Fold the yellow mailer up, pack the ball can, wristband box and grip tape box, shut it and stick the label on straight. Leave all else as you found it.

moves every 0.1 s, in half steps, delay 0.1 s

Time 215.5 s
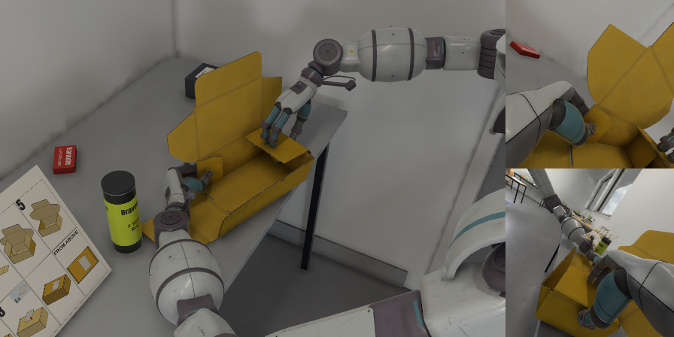C541 R528725544477595479430469436069t521513653i530603654m507601655e665664558 L477741522565526572573507432001t525447650i526426653m505425656e499710361

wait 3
Rt500501500
hold
R498506499
hold
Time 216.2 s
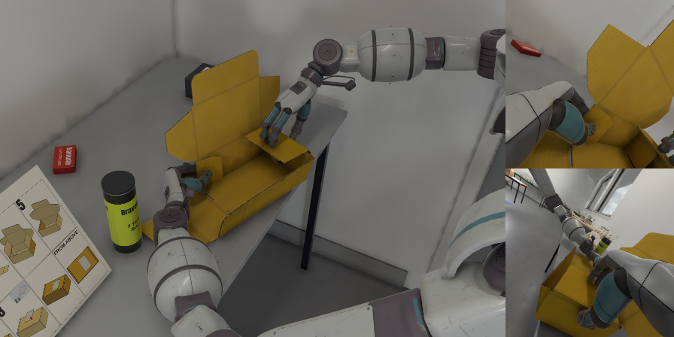C541 R528725543477595479430469436070t521513653i530603654m506603654e665664558 L477741523565527571573505432001t525447650i526426653m505425656e498708361

hold
Rm500500501
hold
Rm500499501
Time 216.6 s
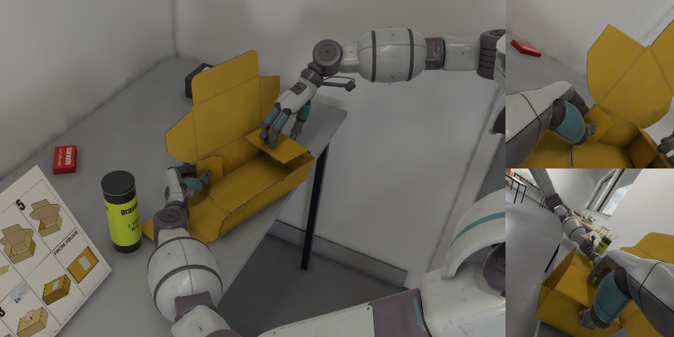C541 R528725543477595479430469436070t521513653i530603654m506603654e665664557 L477741523565527571573505432001t525447650i526426653m505425656e498708361

R497508501
R498512499501500498500t500501501
R498514499
R497514501503498499500m500500499
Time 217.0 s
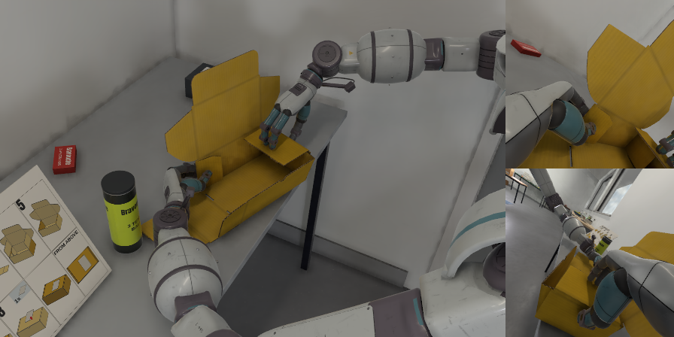C541 R528726543478595479429470436069t521513653i530603654m506603655e665664557 L477741523565527571573505432001t525447650i527426653m505425656e498708361

R497516501503496497500
R497514501504496495500
R499514502504496495500t500501499i500498500m500499500
R499514502504496495500t500506499i500495500m500497500
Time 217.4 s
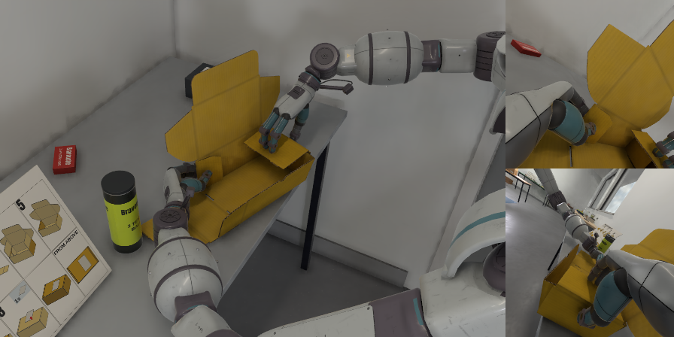C541 R528729543480596481430472434069t521513654i530603654m506603654e663665558 L477741523565527571573505432001t525447650i527426653m505425656e498708361

R500514500506498494500t501512499i499491500m500495500
R500514500507500492500t500509499m500494500
R500516500507500492500t500502500i500497500m500496500
R497502501500500500500t501500500i500498500m501497500 L497502501500500500500
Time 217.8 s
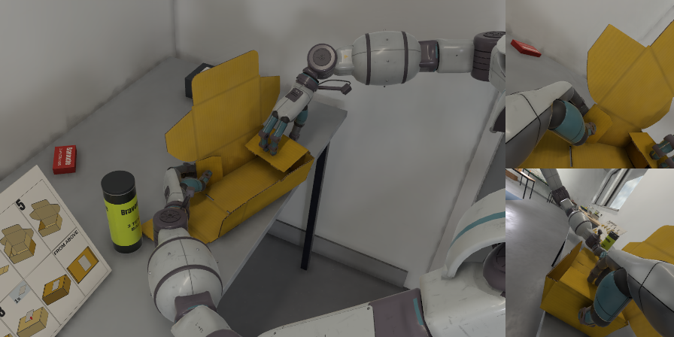C541 R528731543484597484430478432061t521518653i530599654m505602654e661665558 L477741523565527571573505432001t525447650i527426653m505425656e498708361

R497502501498500499500t500499500
Ri500499500
hold
hold
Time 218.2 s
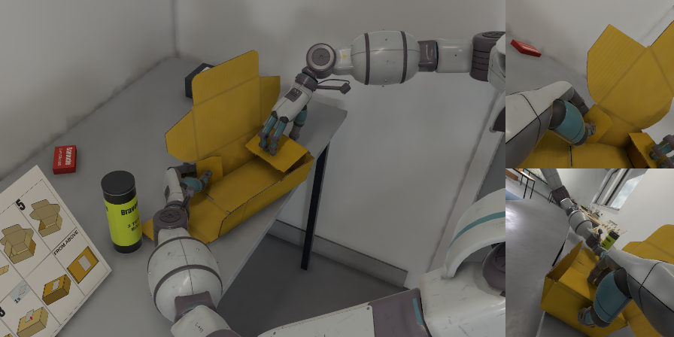C541 R528731543484598484430478432063t522516653i530598654m506601654e661665558 L477741523565527571573505432001t524447650i526426653m505425656e498708361

hold
R498504499t500501500
R499508497503500497500t500499500i500501500m500499500
R499514497
R500516500504500495500
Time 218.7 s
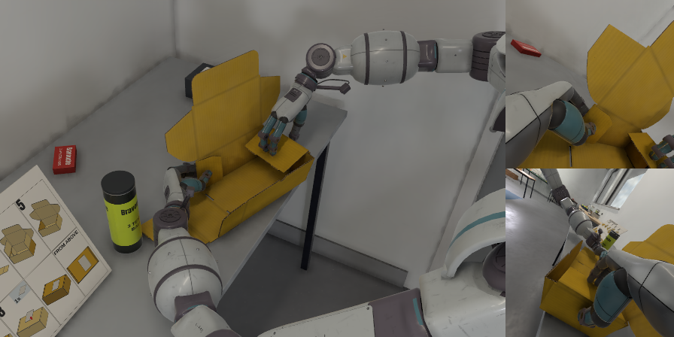C541 R528731543485598485430479432063t522516653i530598654m506601654e661665558 L477741523565527571573505432001t524447650i526426653m505425656e498708361

R501520503505500493500t500499500i500501500
R502522505506500494500
R504524506507500492500t500498500i500504500m500502501
R497502501498500499500i500504500 L497502501
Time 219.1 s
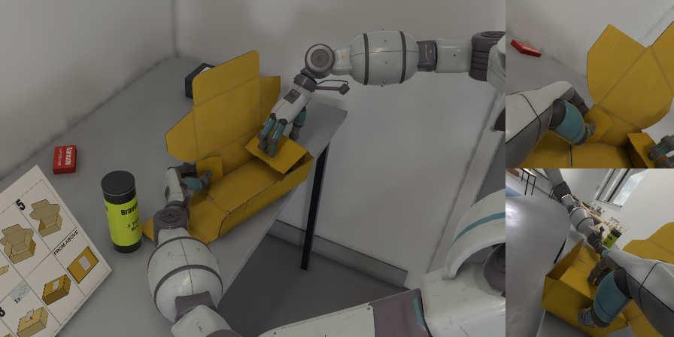C541 R528731543486598488430481431065t522515653i530600654m506602653e660665558 L477741523565527571573505432001t524447650i526426653m505425656e498708362

R496502501497500501500i500503501
Rm500500501
Ri500499500
L500502500
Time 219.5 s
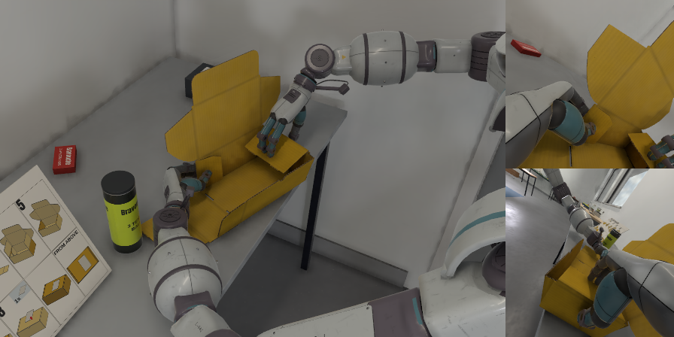C541 R527731543485598487430480431070t522514653i530604655m506604654e660666558 L477741523565527571573505432001t524447650i526426653m505425656e498708361

Rm500499501
L500502500502500501500
L501504498503500503500
Rm500499500 L503504497504500506500
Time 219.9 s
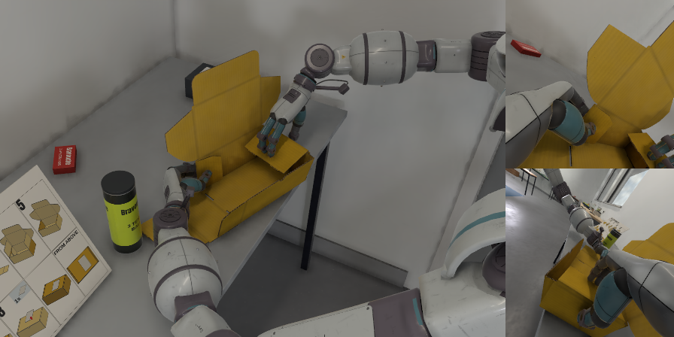C541 R527731543486598487430481431069t522513653i530602655m506603655e660665558 L477741523565526571573505432001t524447650i526426653m505425656e498709361

L504502495506500506500
L503504497505500504500
hold
Rm500499500 L500502500502500501500
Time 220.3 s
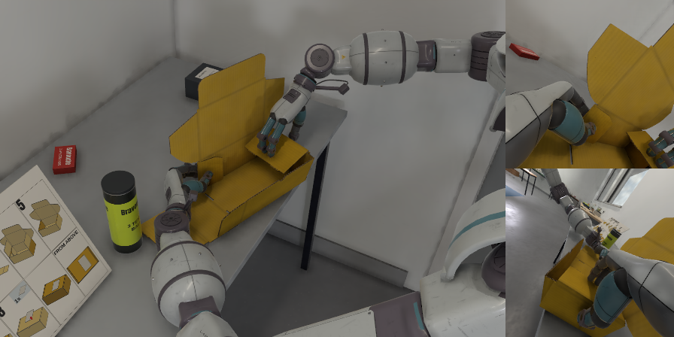C541 R527731543486598487430481431069t522513653i530602655m506603655e660665558 L477741522564526573573510432001t524447650i526426653m505425656e501712361

hold
hold
hold
R502508501t500497500i500504500m500502500
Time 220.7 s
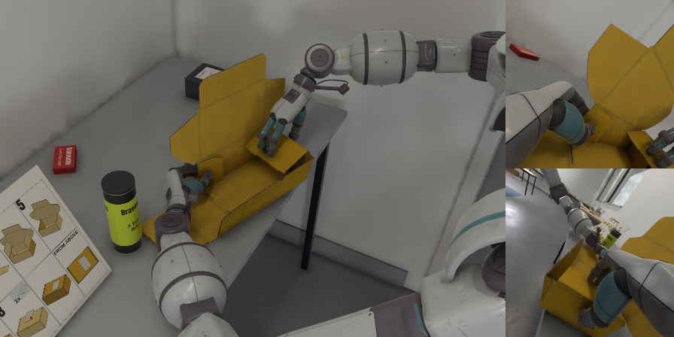C541 R527731543486598487430481431069t522513653i530602655m506603655e660665558 L477741522564526573573511432001t524447650i526426653m505425656e501713361

R500512500m500503500
R499512502t500497500i500503500
Rm500502500
R502508501
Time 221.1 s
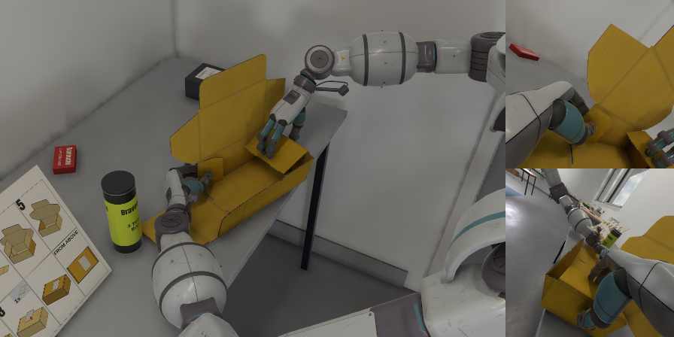C541 R527732543485598487430481431075t521511653i530606655m506606654e660666558 L477741522564526573573511432001t524447650i526426653m505425656e501713361

R500510500
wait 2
R499508502m500499500
Rm500498500
hold
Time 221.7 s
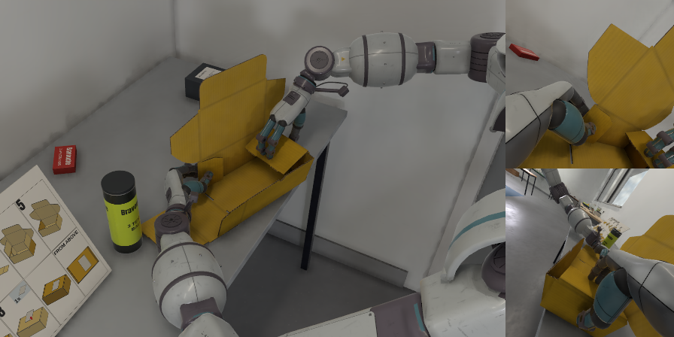C541 R527733543485598487430480431076t521510653i530606655m506607654e660666558 L477741522564526573573511432001t524447650i526426653m505425656e501713361

hold
R502508501m499498501
R500510500
Ri500499500m500497501
R499510502
R501512503
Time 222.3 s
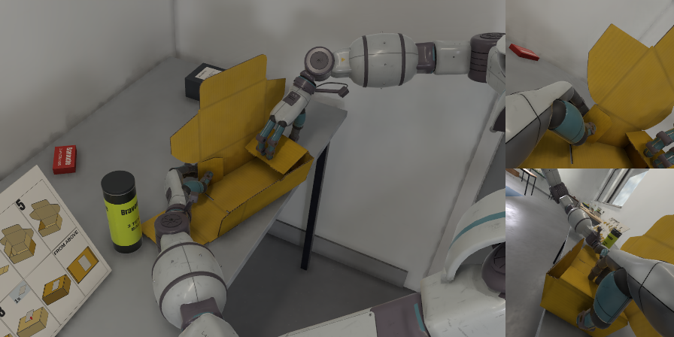C541 R527733543485598487430480431076t521510653i530606654m505607654e660666558 L477741522564526573573511432001t524447650i526426653m505425656e501713361

hold
hold
hold
hold
Rm500497501
hold
R499512502
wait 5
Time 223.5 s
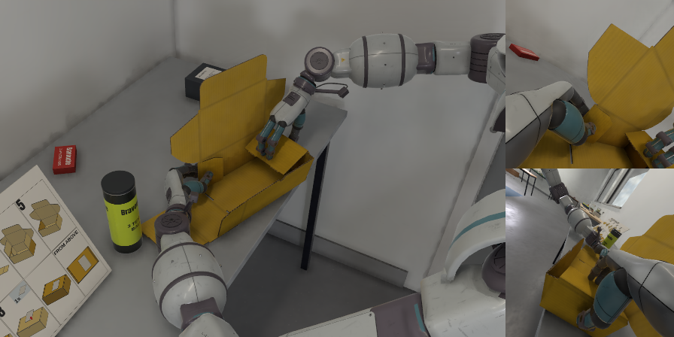C541 R527733543484598487431479431075t521510653i530606655m506606655e660667558 L477741522563526573573511432001t524447650i526426653m505425656e501713361

hold
hold
Ri500500501
Rm500497500
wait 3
Ri500500499
Rm499497501 Lt500482492i501516494
Lt500494498i500505499
Lt500501500i500499500
Lm500499500
R501512503 Lt500501500m500498500
Li500500499
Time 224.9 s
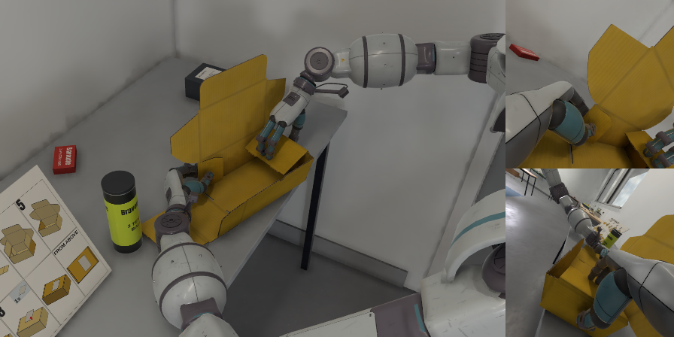C541 R527733543484598487431480431076t521510653i530606654m506606654e660667558 L477741522564526573573511432004t524449650i526424654m505425656e501713361

L499502502t500503500i500498500m500496500
Lt499511501i501492500m500493499
Lt498519502i501487501m500491499
Lt497524502i503483500m500491499
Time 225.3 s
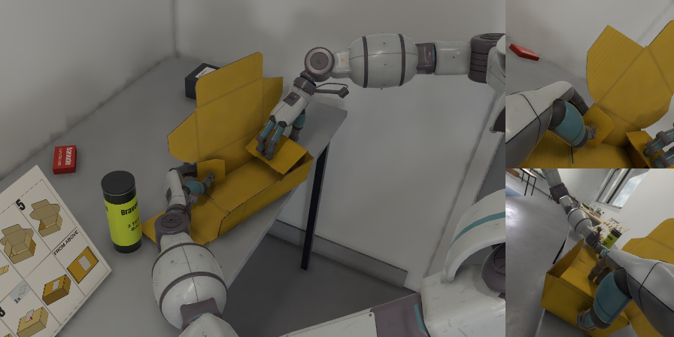C541 R527733543484598487431479431076t521510653i530606654m505606654e660667558 L477741522564526573573511432017t524456651i526419654m505419656e502713361

Rm500496501 Lt497526500i503485500m500491499
Lt499517500i502490500m500490499
Li501492501m501489500
Lt501505501i500492501m501489500
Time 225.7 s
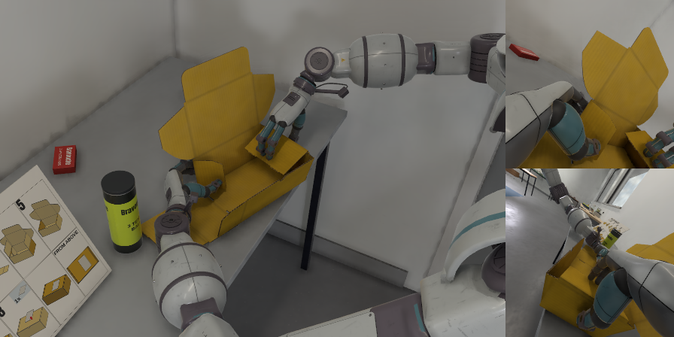C541 R527733543484598487431479431076t521510653i530606654m506606655e660667558 L477741522564526573573511432058t521483652i529402654m505407654e502713361

Lt501506501i500490500m500489500
Rm500496500 Lt500509501i500489500m500489500
Lt500510500i500489500m500489500
R501514503 Lt500511500i500489500m500489500
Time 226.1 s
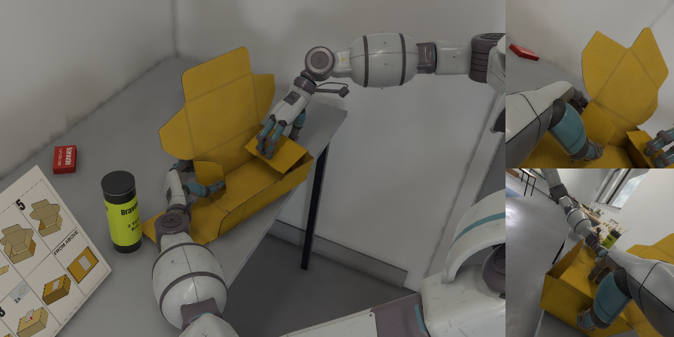C541 R527733543484598486431479431076t521510653i530606654m506607654e660667558 L477741522564526573573511432079t521491653i530389655m506393655e502713361

Lt500511500i500489500m500489500
Lt500511500i500493500m500489500
Rm500495501 Lt500511500i500491499m500489500
Lt500510499m500489500
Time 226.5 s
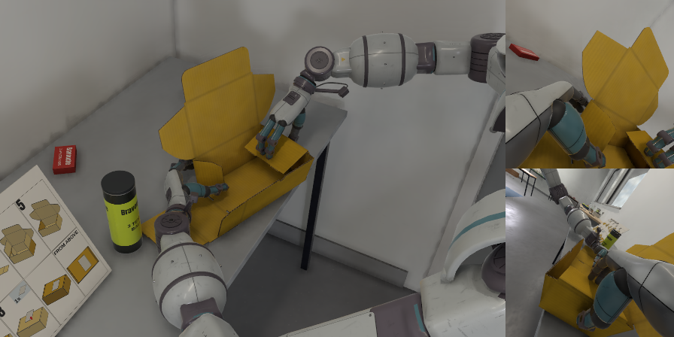C541 R527733543484598486431479431076t521510653i530606654m506607654e660667558 L477741522564526573573511432107t521505653i530376655m506379655e501713361

Lt500507499i500495499
R503512503
hold
Ri500499501m500494501
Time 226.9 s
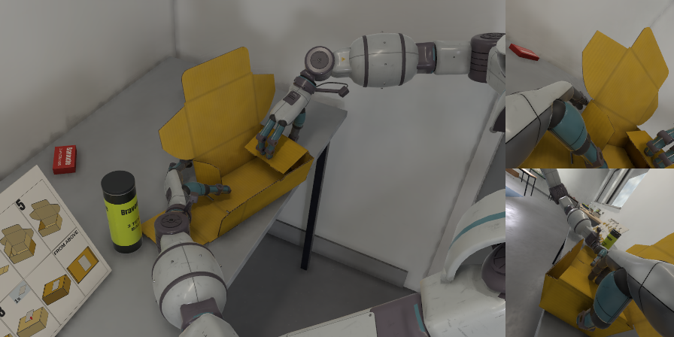C541 R527733543484598486431479431076t521510653i530606654m506607655e660666558 L477741522564526573573511432119t521514652i530370654m506370655e501713361

hold
hold
Ri500499500
hold
Rm500494500
Ri500499499m500493500
hold
Ri500500499
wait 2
Rm500493499
hold
Ri500500501
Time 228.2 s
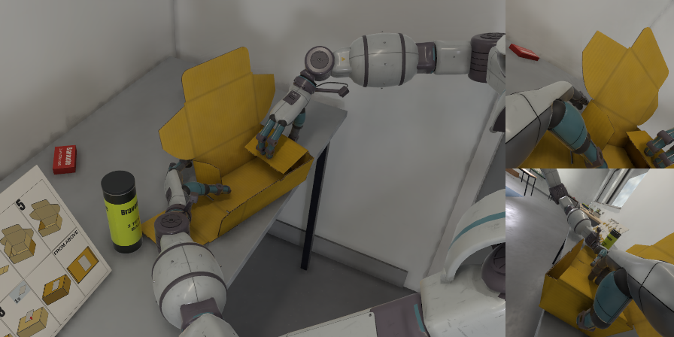C541 R527732543484598486431479431075t521510653i530605654m506606655e660666558 L477741522564526573573511432119t521514652i530370653m506370655e502713361

hold
hold
hold
Rm500494501
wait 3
Ri500500499
hold
hold
Rm500493500
Ri500500501 L497502501
L493498495496500499500
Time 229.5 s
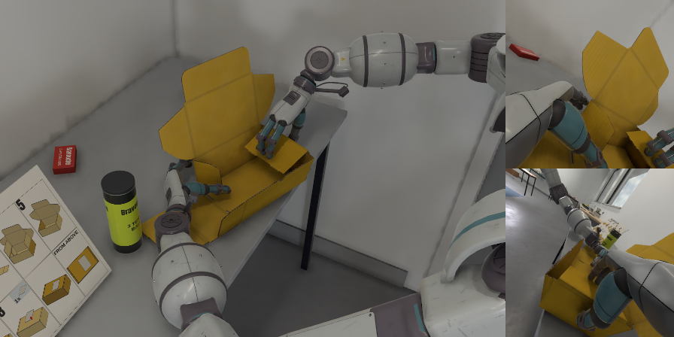C541 R527733543484598486431479431075t521510653i530606654m506606655e660666558 L477741522564526573573511432119t521514652i530370653m506370655e501713361

L490494488494500498500
L487492483494500498500
L490500479492502497500
L488498481492500497500
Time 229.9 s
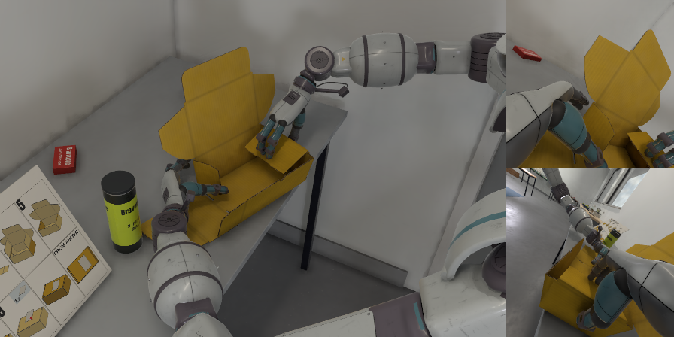C541 R527733543484598486431479431075t521510653i530606655m506606654e660666558 L476740519564527572573508432119t521514652i530370653m506370655e499710358

L486496480492500497500
Ri500500499 L490496481492500497500
L488494481
L489496479496500499500
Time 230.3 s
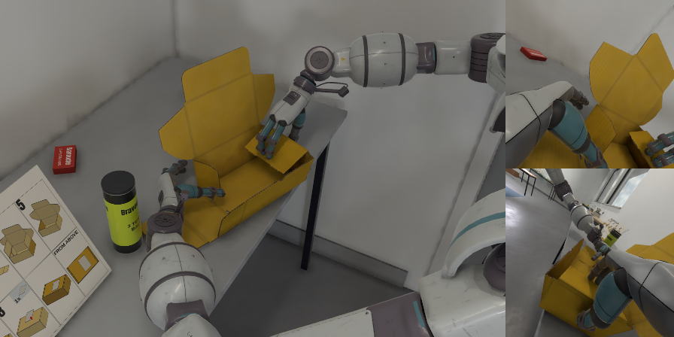C541 R527733543484598486431479431075t521510653i530606655m506606654e660666558 L473739515564530571573503432119t521514652i530370653m506370655e494704354

L489496479496498499500
L487494478e487478478
L487496478497500501500
L482492468494506511500
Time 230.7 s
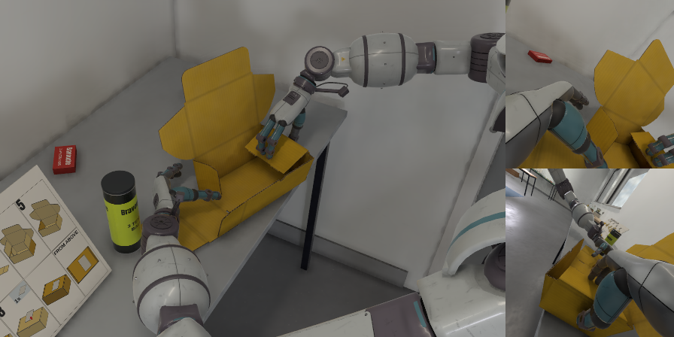C541 R527733543484598486431479431075t521510653i530606654m506606654e660666558 L471738510564531571574501433119t521514652i530370653m506370655e492700349

L480488456491510524500
L481480448491512531500
L488478445491514531500
Ri500500501 L497478444491514531500
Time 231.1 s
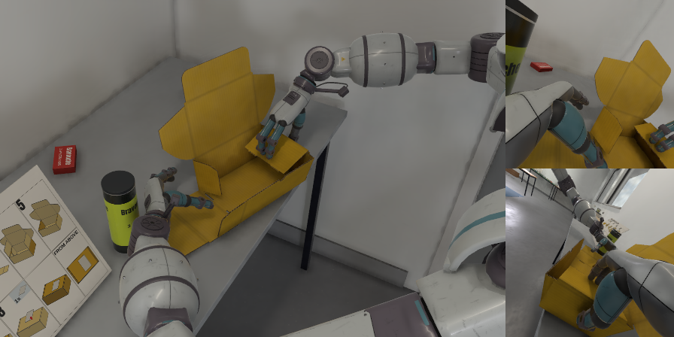C541 R527733543484598486431479431075t521510653i530606654m506606654e660666558 L467736501562544566570508429119t521514652i530370653m506370655e487692342

L503480444491514531500
L510484444491514531500e480438450
L513484445491514531500
L515484446491514531500
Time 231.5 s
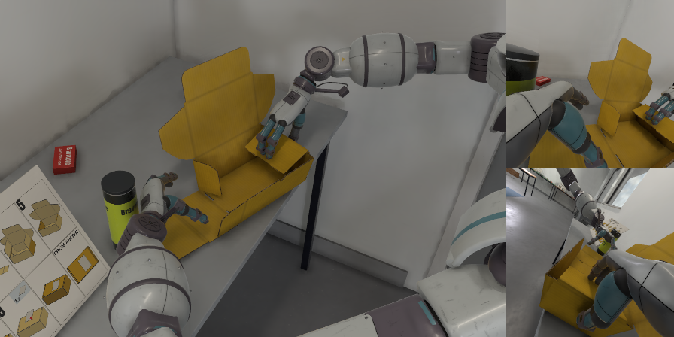C541 R527733543484598486431479431075t521510653i530606655m506606654e660666558 L467732488555561557559519422119t521514652i530370653m506370655e483680331

L520484445489514530500
L524484447489514530500
Rm499494501 L525488448491514531500
L529492451491514531500
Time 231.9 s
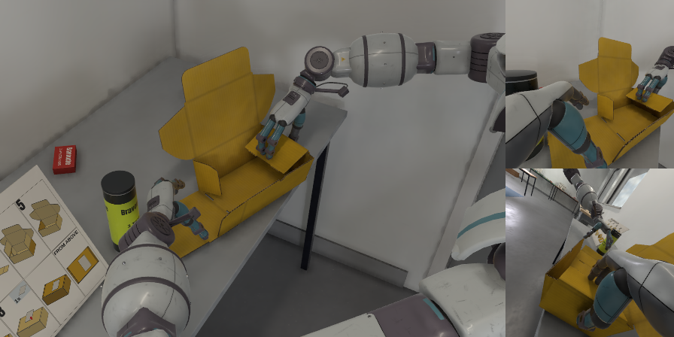C541 R527733543484598486431479431075t521510653i530606655m506606654e660666558 L471729476544576548547526415119t521514652i530370653m506370655e480666320

L532494452489514530500
R501514503m500495500 L535498455490514528500e492418480
L537502458490512526500e496432482
L537506462490512526500e504470476
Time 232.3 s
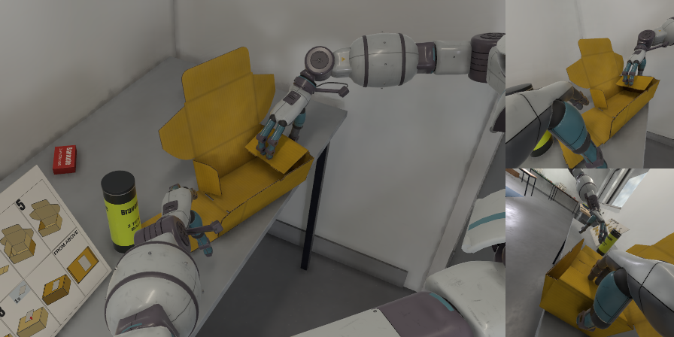C541 R527733543484598486431479431075t521510653i530606655m505605655e660666558 L477729464529587539532530410119t521514652i530370653m506370655e479651314

R503512503 L539510468490512526500
L541512470490512526500
L547514470492512529500
L552518474491512531500
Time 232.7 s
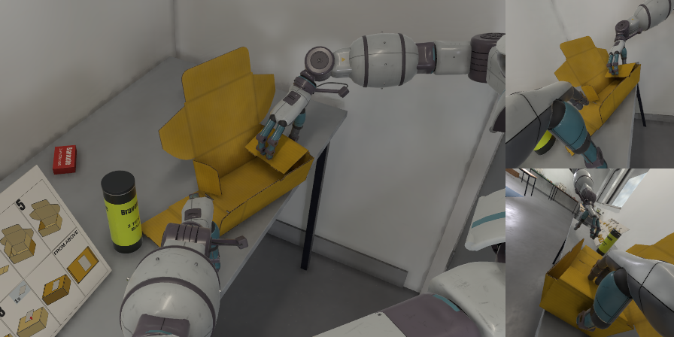C541 R527733543484598486431479431075t521510653i530606655m505606654e660666558 L485730456514594532518529406119t521514652i530370653m506370655e481649307

L554524479491514531500
Rm501496500 L552530491491514531500
L546534508491512531500
L532530516491510524500
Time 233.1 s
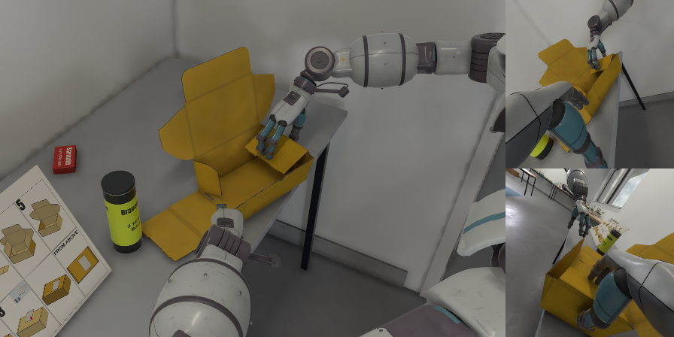C541 R527733543484598487431479431075t521510653i530606655m505606654e660666558 L495735451494596526503526403119t521514652i530370653m506370655e484658303

R501512503 L514516514
L502506505499502504500
hold
Ri500500499m500496501 L500500500
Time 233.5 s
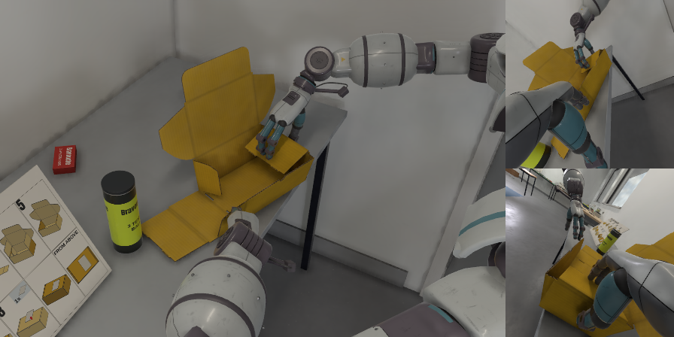C541 R527733543484598487431479431075t521510653i530606655m506606654e660666558 L499739453484596522496522403119t521514652i530370653m506370655e484663307

hold
Rm500496501
L501500503
hold
Ri500500501
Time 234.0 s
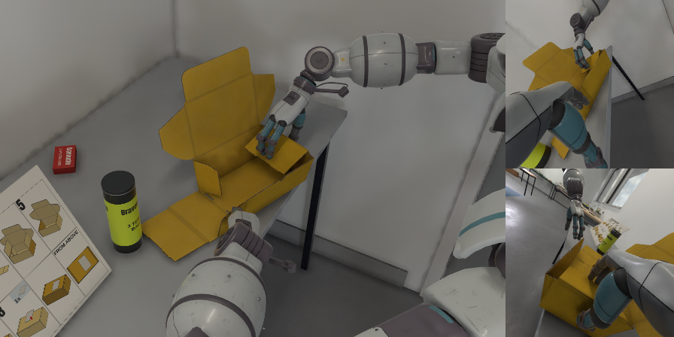C541 R527733543484598487431479431075t521510653i530606654m506606654e660666558 L499739453484596523495522403119t521514652i530370653m506370655e484663307

hold
hold
L492500516501500496500
Rm499496501 L486498533e487492529
L477496539501500496500
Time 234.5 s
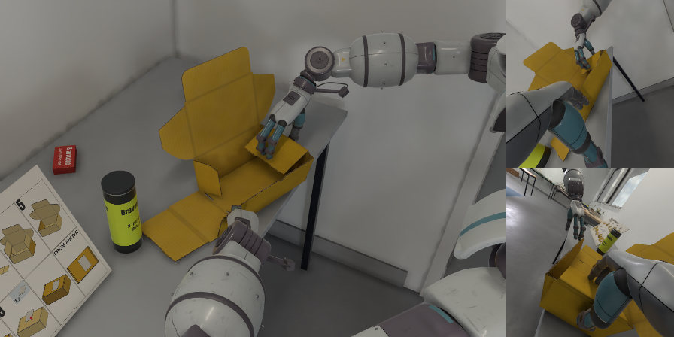C541 R527733543484598487430480431075t521510653i530606655m506606655e660666558 L499739455486596523496523403119t521514652i530370653m506370655e483663308

R501514503 L474496535
L475496533
L477492534
R501512503m500496500 L481490540498500499500
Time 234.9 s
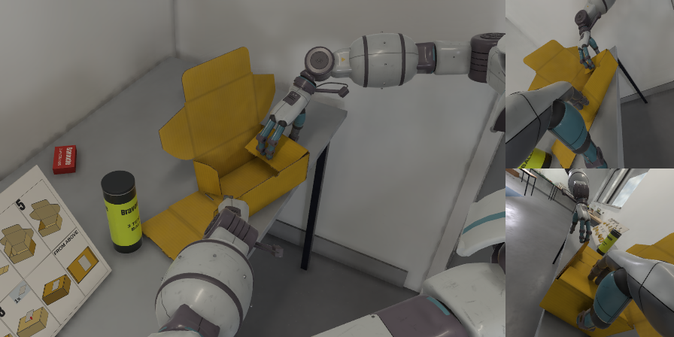C541 R527733543484598487431479431075t521510653i530606655m505606655e660666558 L494738462487596524496523403119t521514652i530370653m506371655e481661315

L485492541496500501500m500498499
L493490542491500501500
R502510501 L500488540489498500500e483478558
Rm501498501 L508488541489498500500
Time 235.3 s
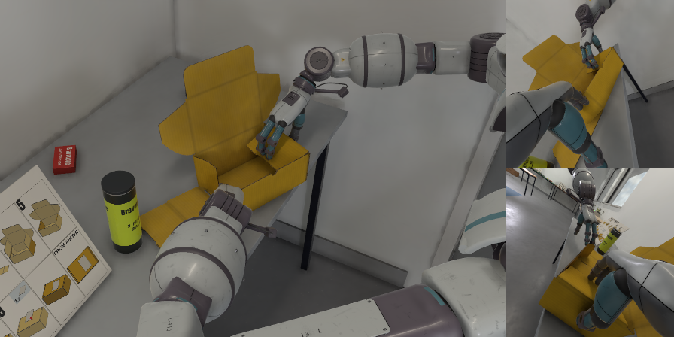C541 R527733543485598487430480431075t522510653i530606655m505605654e660666558 L492735471487597520496519402119t521514652i530370653m506372655e477658324

R502512501 L515488542489498500500m500496499
L522490540489500500500
Rt500505500m501499500 L529490538491500501500
Rt500509501i500498500m500498500 L537496533492500499500i503493498m500497500e494492551
